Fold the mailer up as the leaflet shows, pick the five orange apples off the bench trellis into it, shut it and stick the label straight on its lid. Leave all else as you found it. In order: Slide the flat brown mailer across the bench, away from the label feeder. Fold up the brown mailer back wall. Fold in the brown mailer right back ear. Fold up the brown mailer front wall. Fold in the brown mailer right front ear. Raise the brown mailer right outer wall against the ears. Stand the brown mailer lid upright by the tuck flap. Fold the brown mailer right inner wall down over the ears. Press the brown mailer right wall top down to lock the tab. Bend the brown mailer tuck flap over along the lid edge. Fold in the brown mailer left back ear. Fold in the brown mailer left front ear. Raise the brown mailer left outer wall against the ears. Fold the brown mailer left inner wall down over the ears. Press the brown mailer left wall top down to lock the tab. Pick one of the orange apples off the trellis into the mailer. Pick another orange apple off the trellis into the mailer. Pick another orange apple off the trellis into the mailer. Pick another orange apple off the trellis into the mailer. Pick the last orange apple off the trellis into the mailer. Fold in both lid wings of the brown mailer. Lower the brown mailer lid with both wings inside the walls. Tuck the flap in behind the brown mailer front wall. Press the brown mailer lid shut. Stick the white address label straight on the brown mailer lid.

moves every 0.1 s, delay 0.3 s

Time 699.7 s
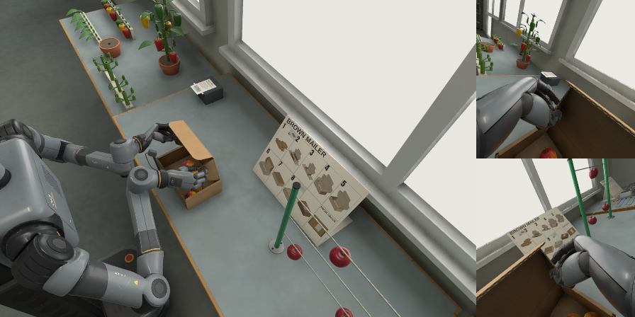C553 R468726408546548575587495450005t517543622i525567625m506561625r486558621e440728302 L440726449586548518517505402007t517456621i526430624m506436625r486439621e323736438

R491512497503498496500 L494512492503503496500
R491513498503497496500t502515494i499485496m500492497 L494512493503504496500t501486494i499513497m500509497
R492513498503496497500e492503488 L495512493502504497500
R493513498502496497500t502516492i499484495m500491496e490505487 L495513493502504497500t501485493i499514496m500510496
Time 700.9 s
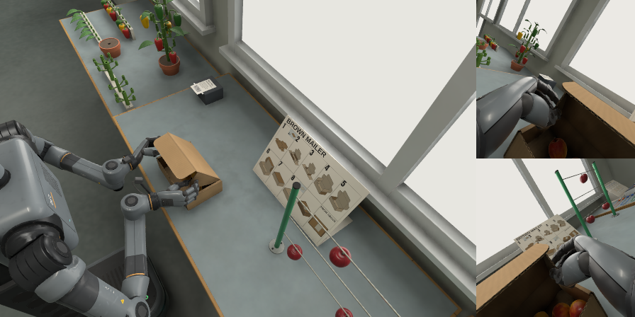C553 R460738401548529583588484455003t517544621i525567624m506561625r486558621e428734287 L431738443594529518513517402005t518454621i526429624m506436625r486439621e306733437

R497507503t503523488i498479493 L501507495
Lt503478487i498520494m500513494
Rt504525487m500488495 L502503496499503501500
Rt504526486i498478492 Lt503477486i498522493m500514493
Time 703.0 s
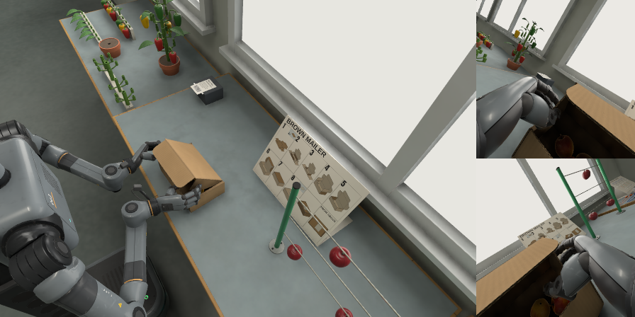C553 R458742401545528585589482459056t517514623i528592624m506580625r485579621e427733285 L430742442595527515510519402002t517453620i525433624m506436625r486439621e304731437

R484498490499500501500i499491500
R482498485497499504500i499491500 Lt505475485m500516493r500501500
R483498480495497507500i499492500e496492478
R498499473495493507500i499493500e497481462 L500501499
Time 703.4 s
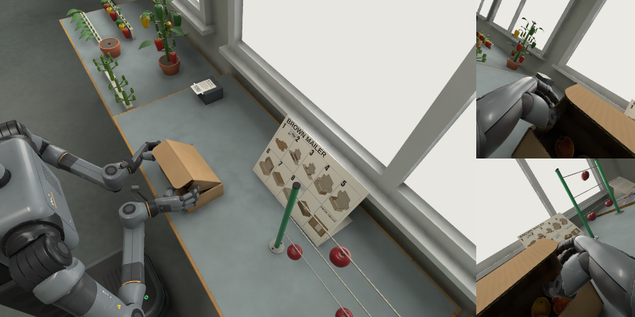C553 R455741398545528585589482459053t517514623i527589625m506579625r485579621e425733282 L430742442595527514510519402001t517453620i525434624m506437625r486439621e304731438

R518499468496487506500e494468447
R531491474492485504500i500498500e496463451
R536479486486485500500i500501500e506467470
R539467500479485497500i500501500e529463489
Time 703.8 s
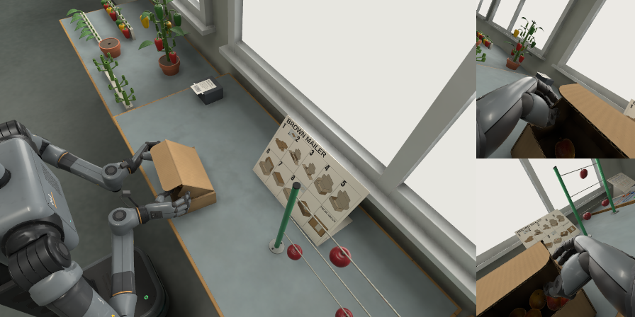C553 R451741388535537586594488467049t517514623i527580625m506579625r485579621e423725266 L430742442595527514509518402000t516452619i525434624m506438624r486440621e304731438

R541460510473485494500i500500501e551452504
R540458514471485493500i500499500e556442514 Lt505479489i499516495m500514494r500501500
R538458514471485493500i500499500e550439521 Lt504482491i499514495m500513494
R519466520472486492500 Lt505479489i499515495
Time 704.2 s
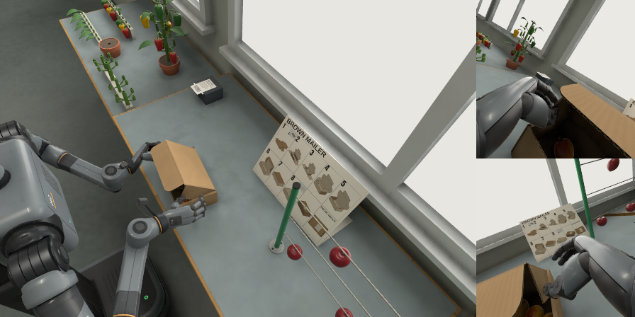C553 R467731384515558580598483494049t517514623i527580625m506579625r485579621e435708260 L430742442595527514509519402000t517452620i525435624m506438624r486440621e304731438

R495476528473487491500 Lt505475486i499517494m500514494
R474486535473487491500 Lm500514493
R460491540473486491500e531496568 Li499518493m500515493
R455495541476485492500e524495572
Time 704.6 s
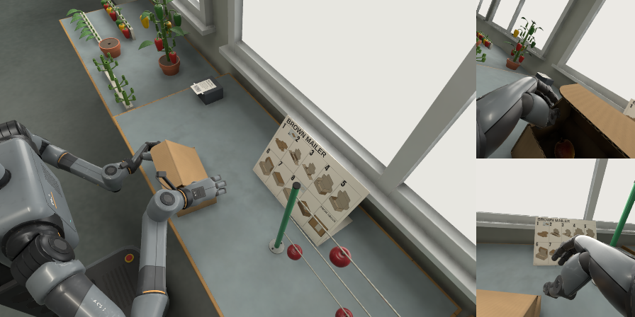C553 R478716391509585552593475525048t517514623i526579625m506579625r485579621e454690273 L430742442595527514509519402000t517453620i525435624m506439625r486441621e304731438

R456498539479485493500e516492568
R460505534485485497500
R464511530491484502500
R475517524495486504500
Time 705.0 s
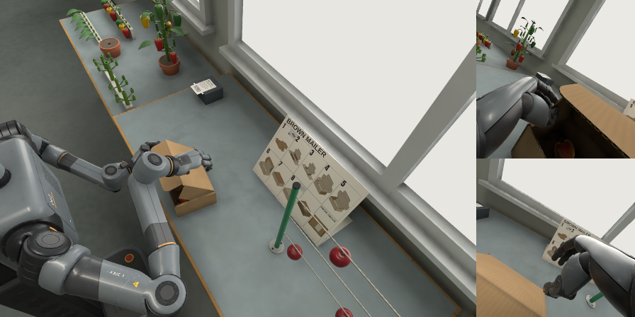C553 R462713407514597520582478553048t517514623i526579625m506579625r485579621e464687303 L430742442595527514509519402000t517453620i525435624m506439625r486441621e304731437

R487519518497491504500
R495515511499496503500
hold
hold
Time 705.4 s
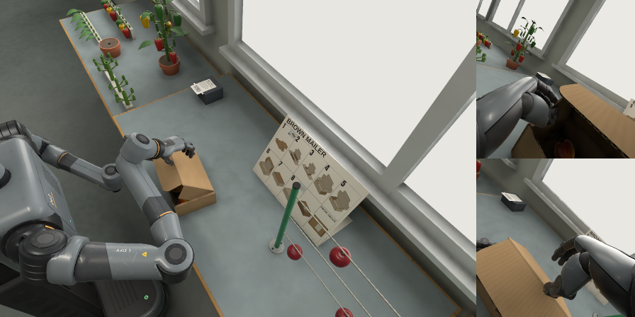C553 R448719419509599508568488572048t517514623i526579625m506579625r485579621e464689315 L430742442595527514509519402000t517452620i525435624m506439625r486441621e304731438

R501502500t502502500
Rt502503501 Lt505477487i499516494m500514493
R498503498501503500500 Lt502489495i499507498m500506497
R493504495501508500500t503503501 Lt500501500i500499500m500499500
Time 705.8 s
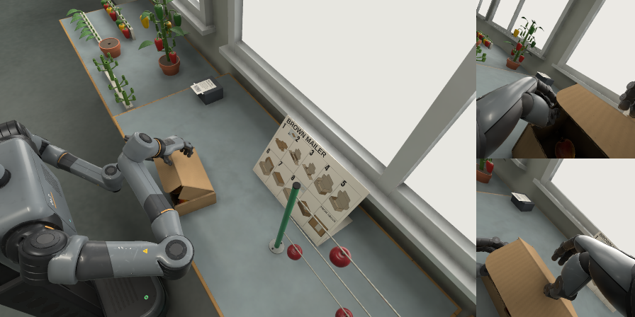C553 R447721420507599507567490574050t515513623i526579625m506579625r485579621e463690316 L430742442595528514509518402000t517453620i525435624m506439625r486441621e304731438

R490506493501510500500 L498499499t500501500r500499500
R489505493501510500500t502501500 L495499497t500502500i500499500m500498500r500498500
R489504493500511500500e498503510 L490499495t500502500i500499500m500498500r500497500e492495502
R489504493500511500500t500500499 L484499492500500501500t500503500i500497500m500496500r500495500e487493502
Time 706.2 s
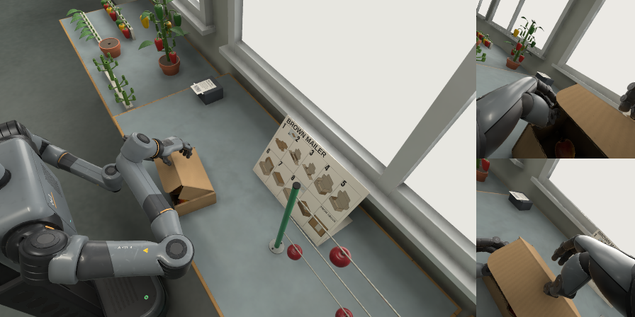C553 R445722419508599507572490569047t517515624i526579625m506579625r485579621e463692318 L430742442595528514509518402002t516454620i525433624m506438625r486441621e304731438

R492503495500507500500 L477498491498501504500t500518502i501489500m500492499r499490500
L473497493497501507500t500525503i502481501m500487500r499490500
Rt499499500 L476498508496505507500t500524503i501485501m500488500r499486500e469475506
L482500527496511506500t500515501i501494500e465462511
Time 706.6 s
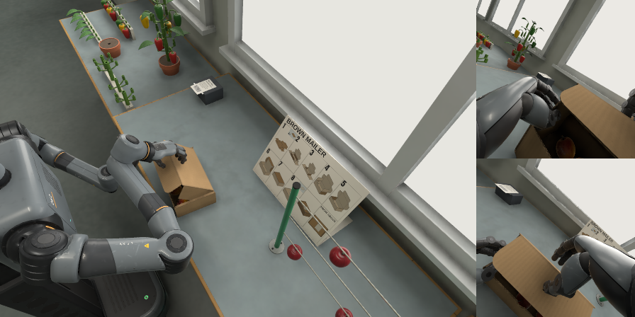C553 R440724416509599506582489557046t518516624i526579625m506579625r485579621e462693322 L424742439595529513508518402008t516457620i526431624m506434625r486437621e298728438

Rt499499500 L490499538498514507500t500508500i500502500m500497500e470458514
Rt499499500 L498498539501515510500i500504500e482464515
R500500500 L510495536505516514500i500504500e498471521
L521492534509516518500i500504500e515472532
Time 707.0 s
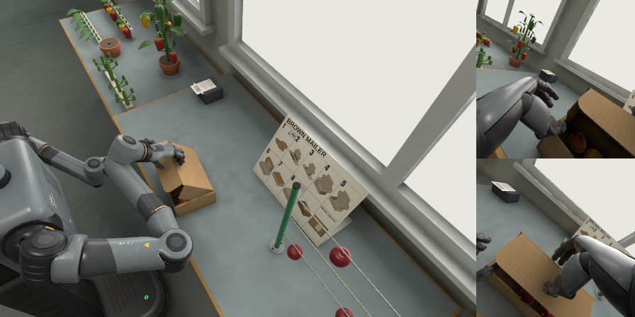C553 R440724416509599506582490556047t517515623i526579625m506579625r485579621e462693322 L415741445592540500495513401047t516482624i527415625m506422625r485422621e284714442

L526491533511516520500e528460543
Rt499499500 L527493532511515521500i500502500e535450545
L523493529510513519500e535450536
L517493524508510515500
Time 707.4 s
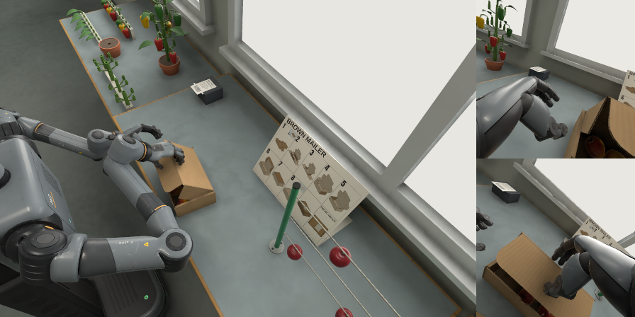C553 R440724416509599506582489556048t517515623i526579625m506579625r485579621e462693322 L420740460578560483467516407048t516485623i527420625m506421625r485421621e289699455

L510495515505506509500
hold
L500500501501500501500
hold
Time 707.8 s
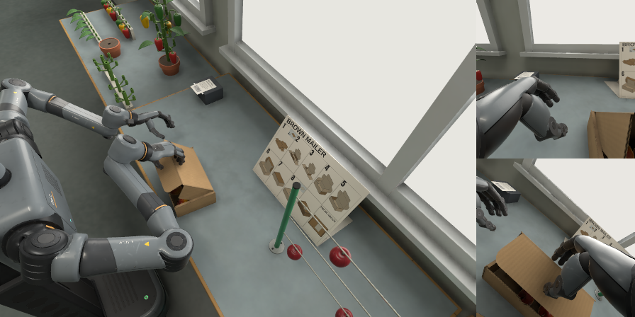C553 R440724416509599506582490556049t517514623i526579625m506579625r485579621e462693322 L429737471557579479446517417047t516485623i526421625m506421625r485421621e301683467

hold
R500504501502504497500t501500500
R499508502504509494500
R497511503505510492500
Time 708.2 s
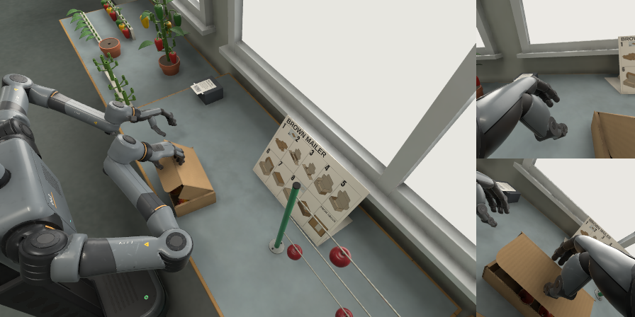C553 R440724416509599506582490556049t516514623i526579625m506579625r485579621e462693322 L429737472555581480445517418047t516485623i526421625m506421625r485421621e301683467

R497511503505509490500t501501501
R497511502506506488500t501502501
R497511500507503487500
R498510499507501486500t502502500
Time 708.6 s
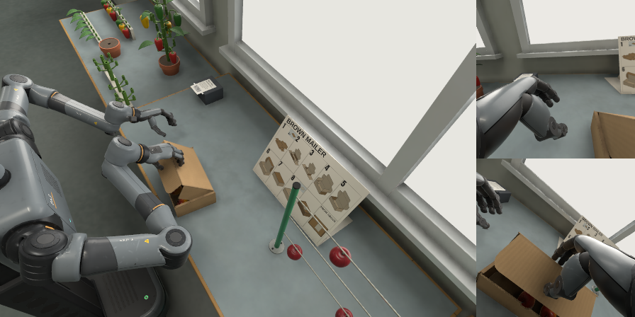C553 R439727417519598510587479545049t516513623i526579625m506579625r485579621e460696327 L429737472555581480445517418047t516485623i526421625m506421625r485421621e301683467

R497510499506500486500t502502500e498500507
R497511499506500486500e498500508
R496513499507500486500e496504508
R495515498507500486500t501500500e494507509 L500500500
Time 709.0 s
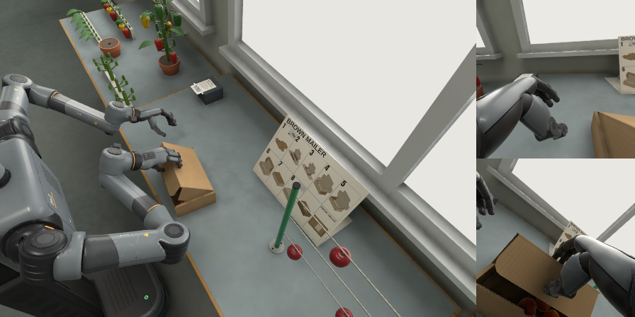C553 R439731417538591518582458539048t516515624i526579625m506579625r485579621e458697330 L429737472556581480445517418047t516485623i526421625m506421625r485421621e301683467

R494517497507500486500e493508510
R494518498506500487500e489520504
R495518498505500488500e486531496
R495518497505500490500t501499500e485530494
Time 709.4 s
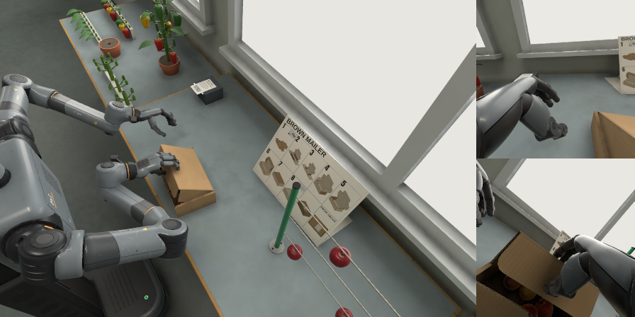C553 R437736416556579527571438534047t517516624i526579625m506579625r485579621e456700334 L429737472556581480445517418047t516485623i526421625m506421625r485421621e301683467

R495518497504500491500t501499499e487524495
R496512498501500498500t500499499e490518492
R497504499497500507500e494515486
R498500499494499512500t500498500e495514483
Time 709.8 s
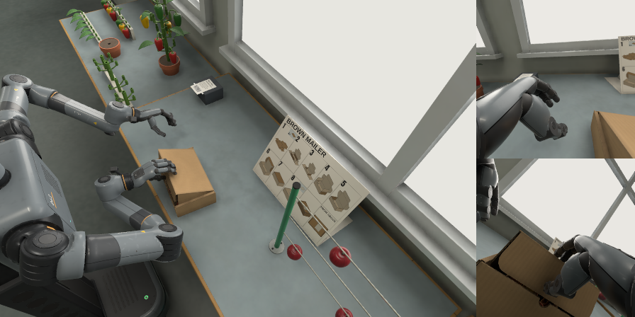C553 R435742415568566532560425528048t518515624i526579625m506579625r485579621e450711332 L429737472556581480445517418047t516485623i526421625m506421625r485421621e301683467

R498499499493499513500e494515484
R498499499494500513500t499499501
R497501498494500513500i500498500m500498500
R496503498494500513500m500497499
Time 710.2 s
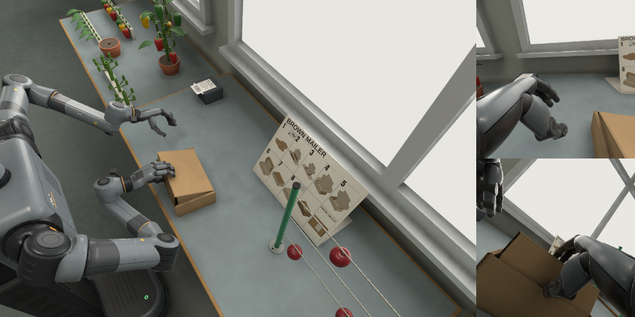C553 R433744414561574529567433532049t517515623i527580625m506580625r485579621e448718326 L429737472555581480445517418047t516485623i526421625m506421625r485421621e301683467

R496504498494500513500i500497499
R495506498494500514500
R496508498494500513500i500497500
R496509498494500512500m500497499
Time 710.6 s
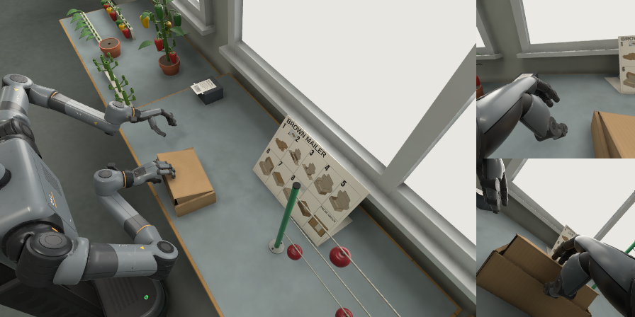C553 R432745413545587521578450537050t517514624i527580625m506581625r485579621e446720323 L429737472555581480445517418047t516485623i526421625m506421625r485421621e301683467

R497510498495500510500i500500501m500496500
R498510499497500507500i500501500
R499509499498500504500e500500498
R500506500499500502500
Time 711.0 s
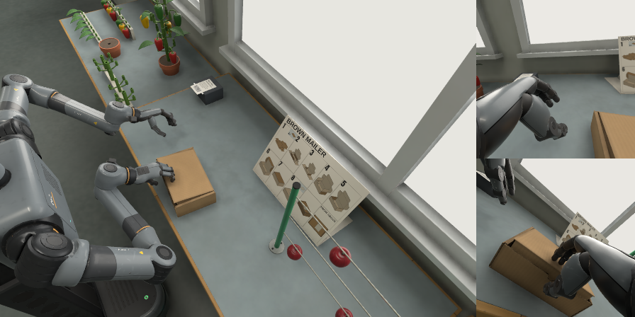C553 R429748412527595513586470541048t517514624i526578625m506579624r485579621e444723321 L429737472556581480445517418047t516485623i526421625m506421625r485421621e301683467

R500502500
R500494500m500499500
R500484500
R504479495499496501500m500502500
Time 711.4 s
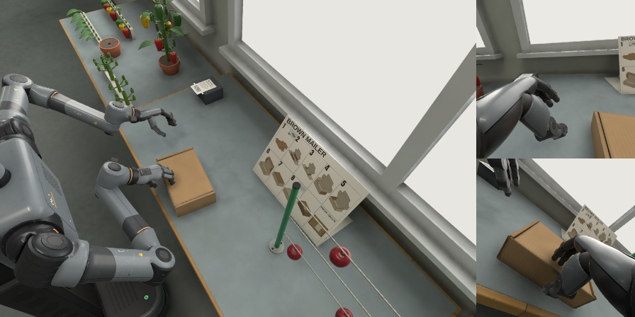C553 R429752412522597510588475542048t517514624i526579625m506578624r485579621e444723321 L429737472556581480445517418047t516485623i526421625m506421625r485421621e301683467

R510480488497491502500
R521484478495484504500e522480460
R530487468492476507500e525468437
R534489462491472508500e520459425
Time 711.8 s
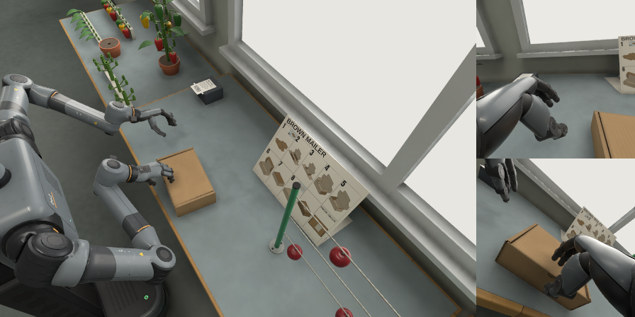C553 R430745411521597510586477546048t517514624i526579625m506578624r485579621e447721318 L429737472556581480445517418047t516485623i526421625m506421625r485421621e301683467

R534489461491471507500e511452425
R533489461491470507500e503444432
R533489462491470508500
R529490467492474507500
